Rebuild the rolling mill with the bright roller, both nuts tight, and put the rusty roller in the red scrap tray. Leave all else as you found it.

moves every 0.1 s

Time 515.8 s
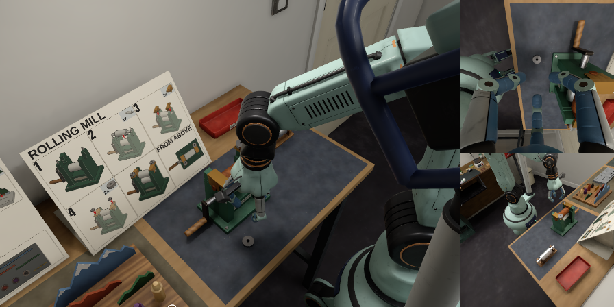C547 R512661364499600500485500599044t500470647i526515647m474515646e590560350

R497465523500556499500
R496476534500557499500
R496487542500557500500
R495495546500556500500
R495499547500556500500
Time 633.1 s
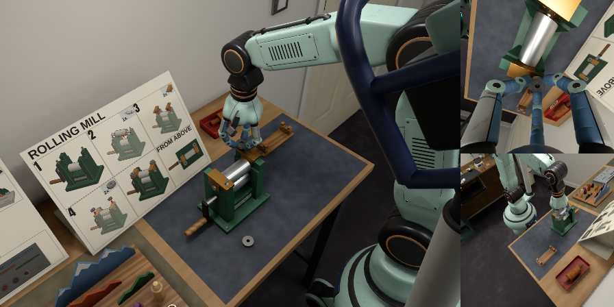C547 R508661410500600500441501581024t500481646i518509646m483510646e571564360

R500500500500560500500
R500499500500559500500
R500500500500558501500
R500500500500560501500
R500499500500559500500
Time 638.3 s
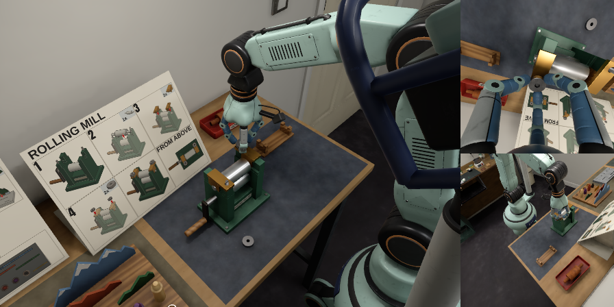C547 R508661410500600500411500455026t500479646i518510647m483511647e571564360

R500500500500558500500t500519491i477487485m521486486
R500500500500558500500t500519491i476487485m522486486
R500500500499559501500m521486486
R500499500499558501500
R500499500500558500500
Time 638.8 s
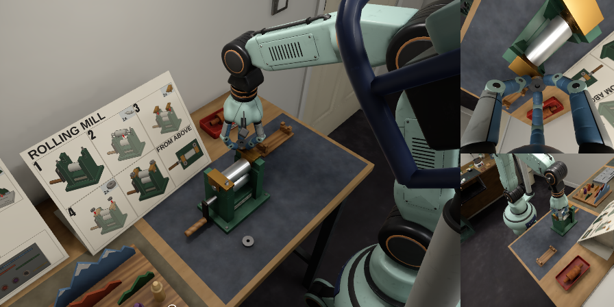C547 R508661410500600500420500560023t500481646i517509646m484510646e571564360

R500499500500558500500
R500499500500558501500
R500499500500559501500
R500499500500556500500
R500499500500542500500
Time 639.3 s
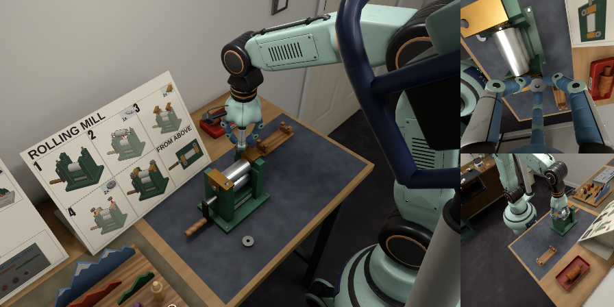C547 R508661410500600500504500600023t500481646i517509646m484511646e571564360

R500499500500529500500t500516493i479490489m517486489
R500499500500523501500t500513494i483493491m513488491
R499499500500520501500t500514493i480492489m515486490
R499499500500514500500t500517492i478490487m517485488
R500500500500500500500t500518491i475489486m520483487
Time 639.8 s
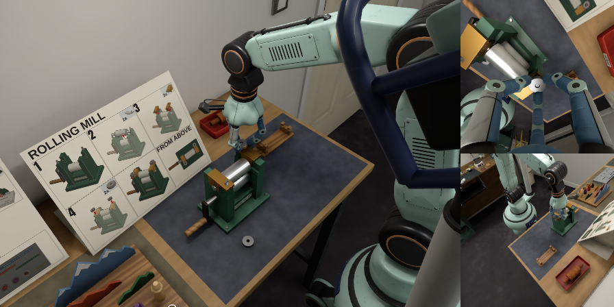C547 R508661410500600500545500589023t500480646i518509646m484511646e571564360

Rm519483486
Ri475490486
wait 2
Ri477490486m519486487
Rt500509497i488495495m509492495
Rt500499500i500500501m500500501
Rt500497500i502501500m498501500
Rt500496500i503502500m496502500
Rt500492500i507505499m492503500
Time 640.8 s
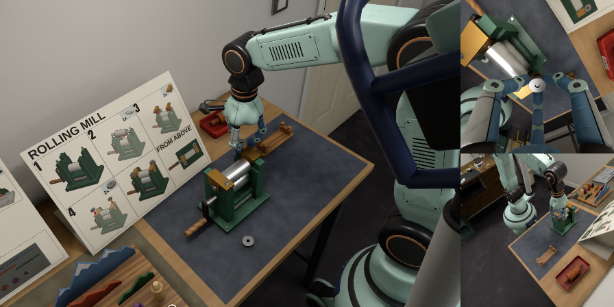C547 R508661410500600500541500591029t500477646i520510647m482512646e571564360

Rt500492500i507505499m491503500
Rt500495500i505504500m494502500
hold
R500491498500499500500
R500477495500498500500
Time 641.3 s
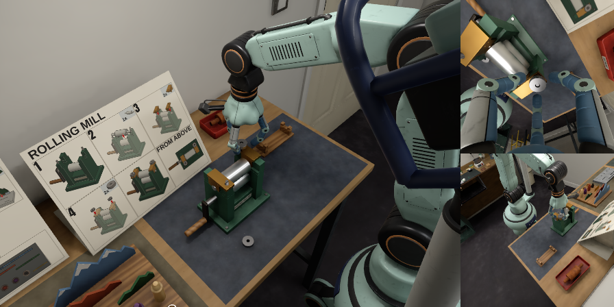C547 R508660409500600500541500591044t500470646i526515647m474515646e572564359

R502476479500489500500
R505488457500474500500
R506497442500464500500
R506500437500461500500
R506503435499459499500
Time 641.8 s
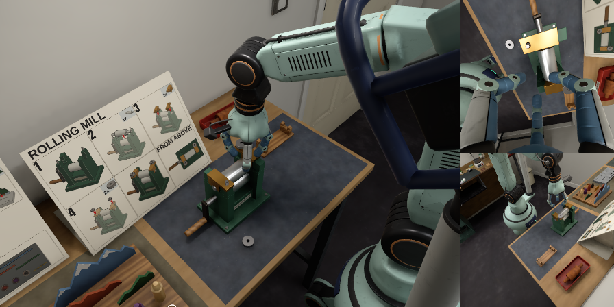C547 R510653386499600501493499600044t500470646i526515647m474515646e585561350

R506508437499460499500
R505524449499459500500
R504544467499459500500
R501555483499464499500
R499555494499474500500
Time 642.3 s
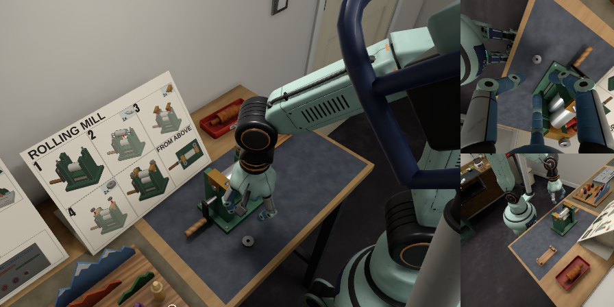C547 R512667364500600501431499573044t500470646i526515647m474515646e585561351

R500549499499484500500
R501541500499493500500
R500532500
R500522500
R501514500
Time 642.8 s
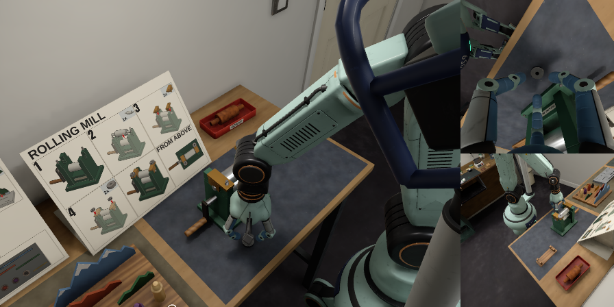C547 R512690363501600500418501557044t500470646i526515647m474515646e571564354

hold
hold
hold
hold
R499512500
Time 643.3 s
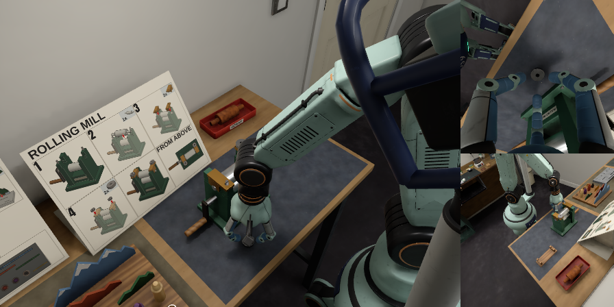C547 R512692363500600500418500558044t500470646i526515647m474515646e570564354

R499523501
R499524501
R500518500
R501510500
hold
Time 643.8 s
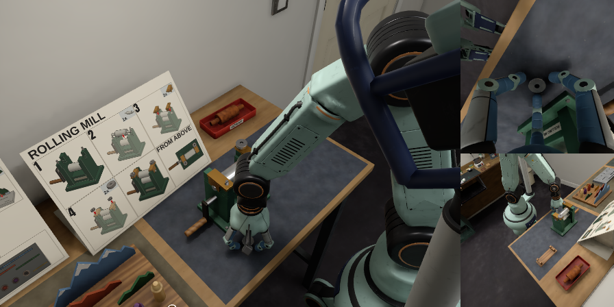C547 R512702363500600500418501558044t500470646i526515647m474515646e561567356

R500500500
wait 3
Rt500505500i496498500m503498500
hold
Rt500505500i496498500m503498500
Rt500505500i496497500m504498500
